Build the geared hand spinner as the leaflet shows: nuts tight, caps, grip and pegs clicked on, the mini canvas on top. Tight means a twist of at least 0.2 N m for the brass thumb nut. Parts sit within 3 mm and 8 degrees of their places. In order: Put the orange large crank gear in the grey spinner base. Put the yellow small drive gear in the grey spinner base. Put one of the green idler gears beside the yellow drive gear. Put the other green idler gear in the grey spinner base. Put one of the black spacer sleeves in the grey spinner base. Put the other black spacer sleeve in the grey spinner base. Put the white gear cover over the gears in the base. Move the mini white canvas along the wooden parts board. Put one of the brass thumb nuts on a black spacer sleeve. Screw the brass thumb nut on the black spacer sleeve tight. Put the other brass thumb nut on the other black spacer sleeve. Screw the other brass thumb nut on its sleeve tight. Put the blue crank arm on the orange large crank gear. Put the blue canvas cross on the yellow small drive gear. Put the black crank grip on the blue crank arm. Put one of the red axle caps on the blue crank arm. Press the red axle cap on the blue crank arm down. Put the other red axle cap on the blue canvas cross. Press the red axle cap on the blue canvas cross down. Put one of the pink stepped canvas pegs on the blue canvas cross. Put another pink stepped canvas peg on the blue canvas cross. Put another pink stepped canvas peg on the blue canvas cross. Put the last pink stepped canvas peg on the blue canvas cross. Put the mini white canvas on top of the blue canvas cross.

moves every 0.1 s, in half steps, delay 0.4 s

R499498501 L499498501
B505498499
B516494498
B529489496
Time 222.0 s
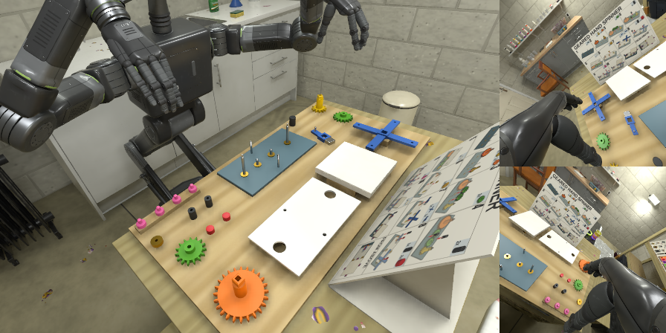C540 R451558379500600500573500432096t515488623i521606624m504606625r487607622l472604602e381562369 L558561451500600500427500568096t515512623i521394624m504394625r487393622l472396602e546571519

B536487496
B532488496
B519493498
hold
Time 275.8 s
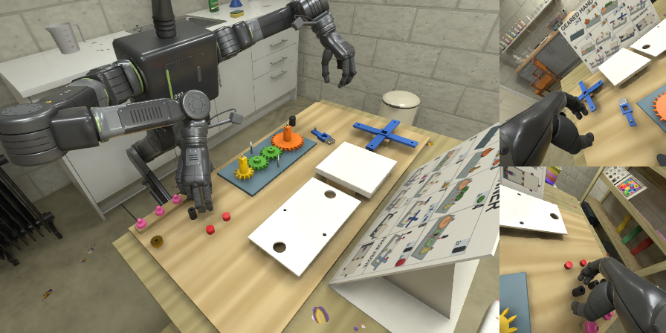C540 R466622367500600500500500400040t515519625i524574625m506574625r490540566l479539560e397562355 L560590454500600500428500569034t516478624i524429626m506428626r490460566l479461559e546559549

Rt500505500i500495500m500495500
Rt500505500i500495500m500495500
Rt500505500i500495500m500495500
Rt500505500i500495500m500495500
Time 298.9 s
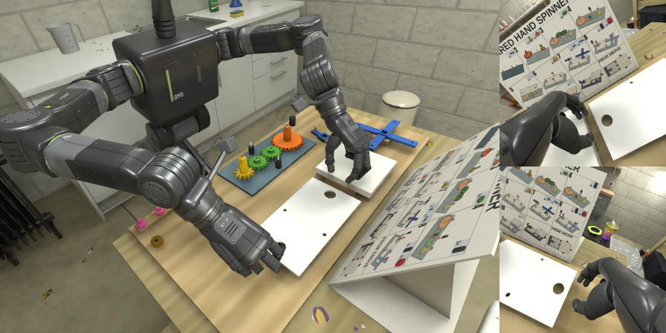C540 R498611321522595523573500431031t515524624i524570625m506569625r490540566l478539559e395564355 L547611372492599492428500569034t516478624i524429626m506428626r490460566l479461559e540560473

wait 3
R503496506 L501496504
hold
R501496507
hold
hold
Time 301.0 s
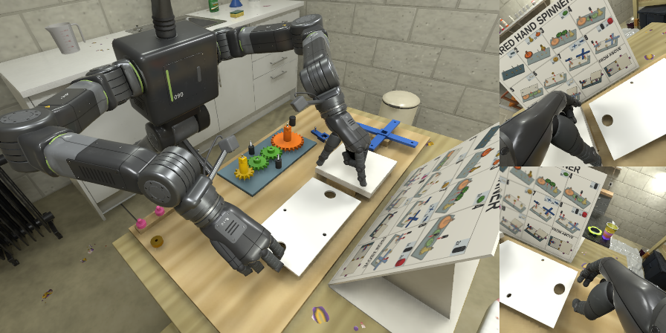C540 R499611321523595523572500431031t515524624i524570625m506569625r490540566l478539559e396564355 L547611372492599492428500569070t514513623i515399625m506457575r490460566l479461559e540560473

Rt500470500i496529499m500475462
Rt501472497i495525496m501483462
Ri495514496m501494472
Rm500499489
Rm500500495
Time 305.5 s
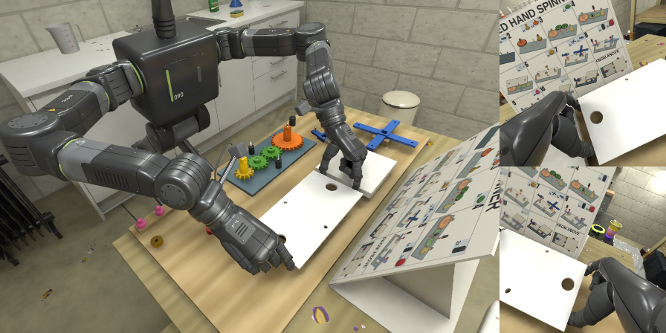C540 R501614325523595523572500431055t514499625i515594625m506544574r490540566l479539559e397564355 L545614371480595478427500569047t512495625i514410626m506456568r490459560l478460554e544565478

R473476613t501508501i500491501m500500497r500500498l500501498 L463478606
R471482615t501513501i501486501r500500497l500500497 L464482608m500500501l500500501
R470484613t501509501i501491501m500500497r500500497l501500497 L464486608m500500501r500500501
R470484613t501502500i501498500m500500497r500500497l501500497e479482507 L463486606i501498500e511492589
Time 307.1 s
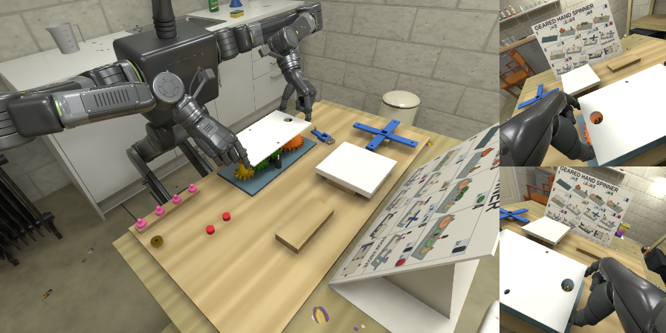C540 R483608386523595523572500430051t513502625i514592626m507544571r490541563l479540557e383556357 L526609431478595476428500569052t512499624i514406626m506456573r490460565l479461558e552562533

Ri502501500
hold
Rl501500501
hold
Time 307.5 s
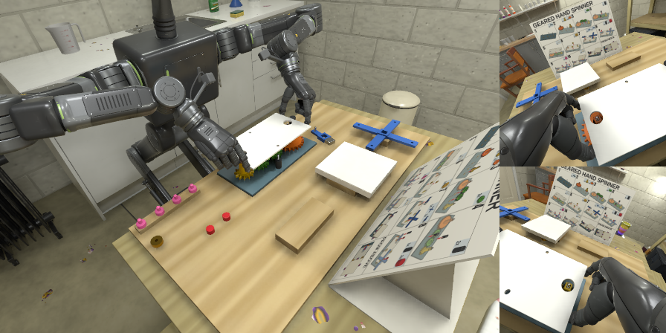C540 R483609386523595523572500431051t513502625i513592626m507544572r490541564l478540558e383556357 L526609431478595476428500569052t512499624i514406626m506456573r490460565l479461558e552563533

hold
R501496501500498500500 L496498499499500501500
R504498499 L494500497499498501500
R504500499500496503500 L494504497
R501504501 L496508499
R500506503500498500500 L496510499
R501508504 L496508499
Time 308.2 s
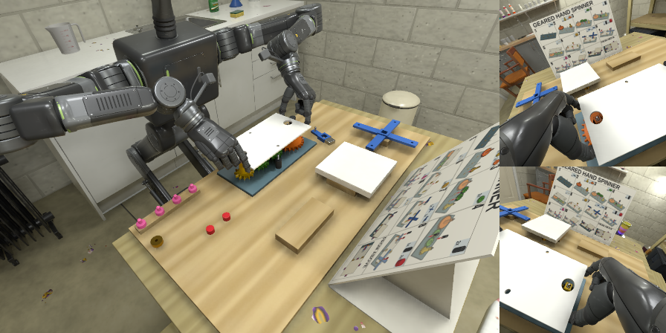C540 R483609386522595523572500431052t513502625i514593625m507544572r490541565l479540559e383556357 L526610431477594476427500568052t512499624i514406626m506456573r490460565l479461558e552563533

R501508504 L494508500
R500508506 L494508500
R500508506 L496508501
R500508506 L496508499
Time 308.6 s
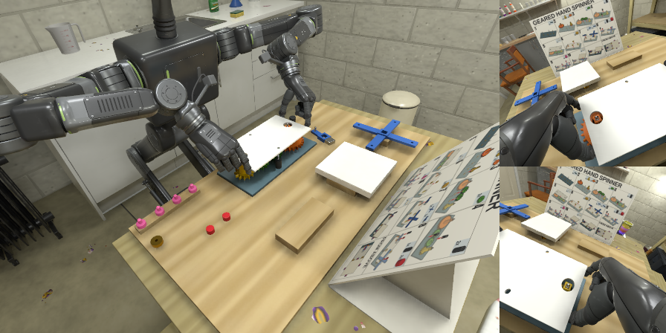C540 R483611385521595523573500431052t513502625i514593625m507544572r490541565l479540559e383557357 L526612431477594476427500568052t512499624i514406626m506456573r490460565l479461558e552564532

R501508504 L496508499
R501508504 L496508499
R501506504 L496506499
R501506504 L496506499
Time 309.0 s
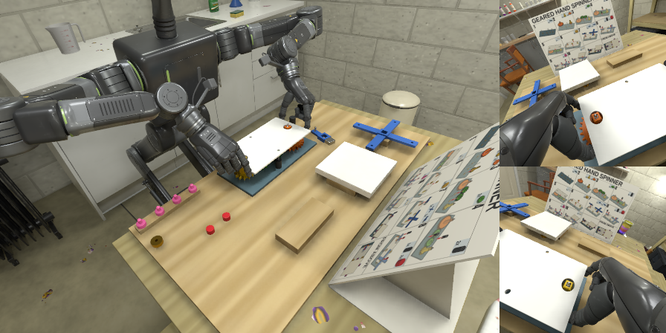C540 R483613385521595523573500431052t513502625i514593625m507544572r490541565l479540559e384558356 L526614431477594476427500568052t512499624i514406626m506456573r490460565l479461558e552565532

L497504500
R501502504
R500500506 L496500501
L493500501
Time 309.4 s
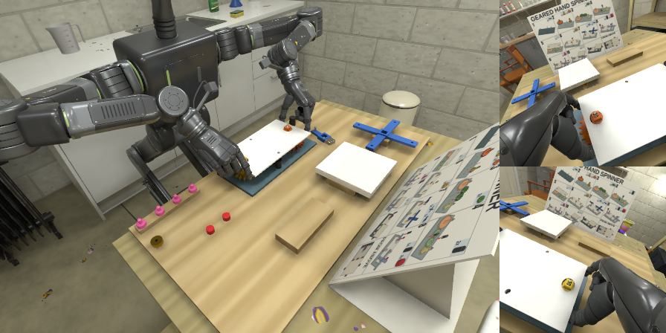C540 R483615385521595523573500431052t513502625i514593625m507544572r490541565l479540559e384559356 L526615431477594476427500568052t512499624i514406626m506456573r490460565l479461558e552566532

R499500504
L493500499
R499500501 L494500497
L496500496
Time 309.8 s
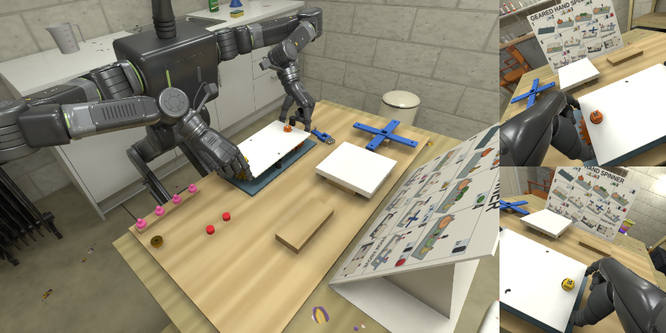C540 R483615386521595523573500431052t513502625i514593625m507544572r490541565l479540559e384559356 L526616431477594476427500568052t512499624i514406626m506456573r490460565l479461558e552566532

R501498501 L497500497
R503498503
R503502506 L496504501
R503508506e504496499 L496506501
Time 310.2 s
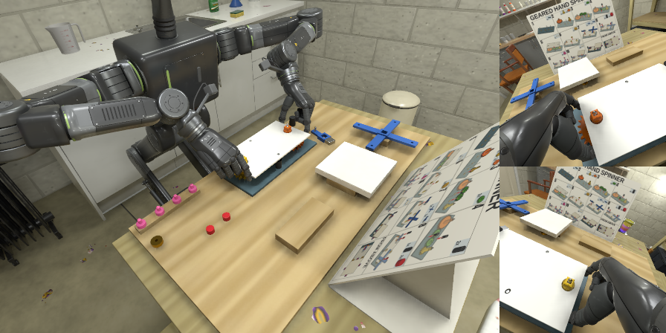C540 R483616385521595523573500431052t513502625i514593625m507544572r490541565l479540559e384560356 L526616431477594476427500568053t512499624i514406626m506456573r490460565l479461558e552566532

R500510506 L496510501
R500510506 L496510499
R500510506 L494512500
R501510504 L494510500
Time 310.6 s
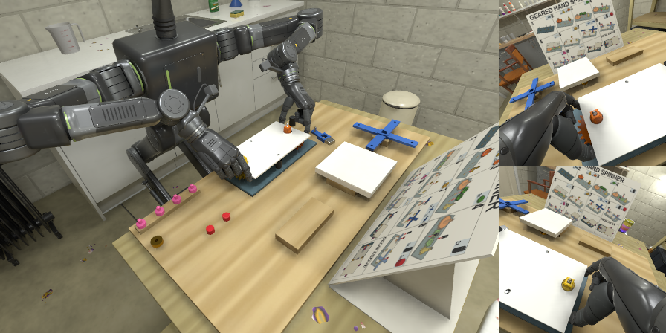C540 R483617385521595523573500431052t513501625i514593625m507544572r490541565l479540559e384560356 L526618431477594476427500568053t512499624i514406626m506456573r490460565l479461558e552567532

hold
L496500499
R500498503
hold
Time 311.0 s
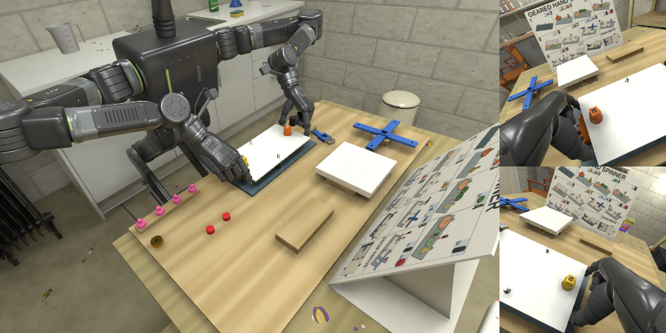C540 R483619385521595523573500431052t513502625i514593625m507544572r490541565l479540559e385560356 L526620431477594476427500568053t512499624i514406626m506456573r490460565l479461558e552568532

Lt503493500
R499498501t502498500i501501500m500500501 L496498501t503495500l500500501
R496498499t502497500i501502500r500500501 L499498504t503500501i501498500m500500501r500500501
R493496496t502495500i502504500m500500501l500499501 L504496507t503507501i501497500
R490494493t501495500i501505500m500500501 L507494510t502508500i501497500m500500501r500500501
R489482492 L509484511t502507500m500500501
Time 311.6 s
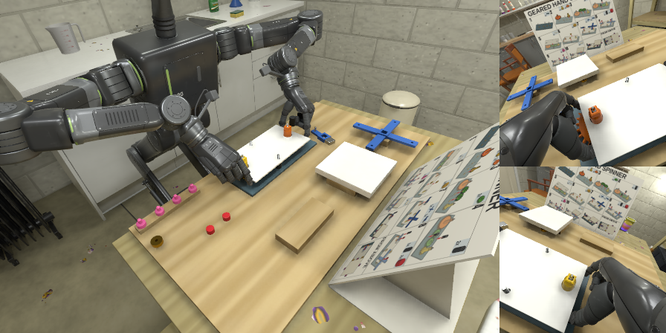C540 R483620385521595523573500431052t513501625i514593625m507544573r490541565l479540559e385561356 L526620431477594476427500568050t512496624i514406625m506456573r490460565l479461558e552568532

R489468492 L507468510t501503500
R491456494 L506456508
R494456494 L504456507
R496466496 L503466506
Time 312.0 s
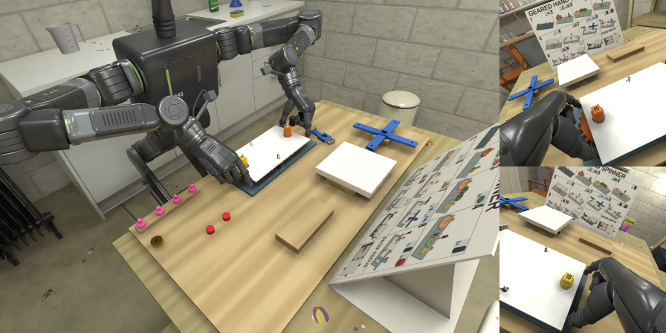C540 R482619384521595523573500432061t515496625i515598625m506544574r490541565l479539560e382561356 L527619433477594476427500568059t515504625i515402625m506457574r490460566l478461559e552568534

hold
R499492501
hold
hold
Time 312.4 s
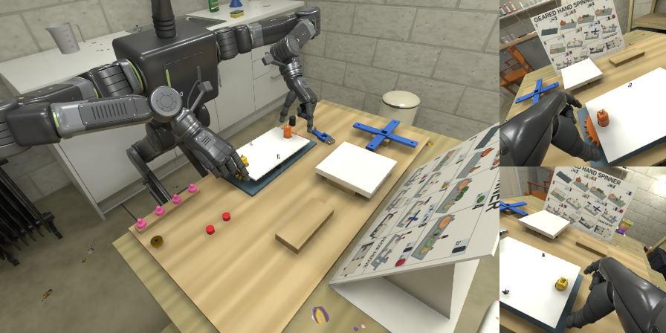C540 R481611383522595523573500432061t515495625i515599625m506544574r490541565l479539560e379558357 L528612434477594476427500568061t515505625i515402625m506456574r490460566l478461559e551565536

hold
hold
R499500501 L497498500
R497500500
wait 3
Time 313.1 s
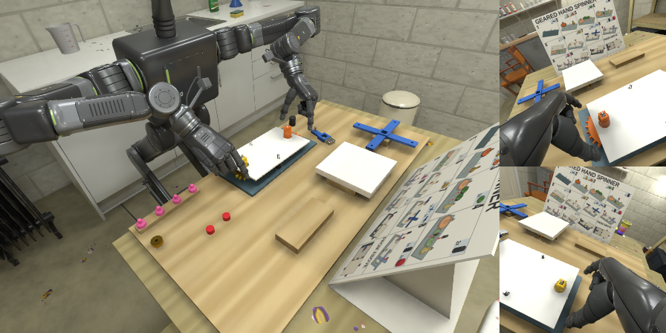C540 R481611383521595523573500432061t515495625i515599625m506544574r490541565l479539560e379558357 L528612434477594476427500568061t515505625i515402625m506456574r490460566l478461559e551565536

R513478498500502500500 L517494491
R532458493 L538490479499498501500e501494493
R568452485503504500500e562464500 L566486464500496503500e503490483
R596462480504506499500e589466501 L583484456499494504500e503486475
R617476475504508499500e607474502 L592480450499492504500e505494469
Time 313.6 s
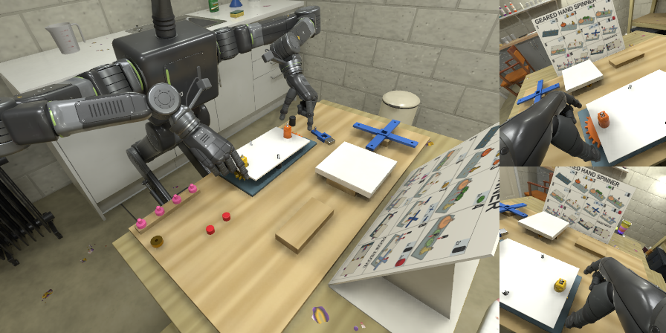C540 R480611383521595523573500432061t515495625i515599625m506544574r490541565l479539560e379558357 L528612434477594476427500568061t515505625i515402625m506456574r490460566l478461559e551565536

R621486474504510499500e613486505 L596478448499492504500e505492460
R624494474506510497500e613496511 L596478448499492504500
R624496474506510497500e610500516 L597478447499492504500
R623498472506510497500 L596480446499490504500
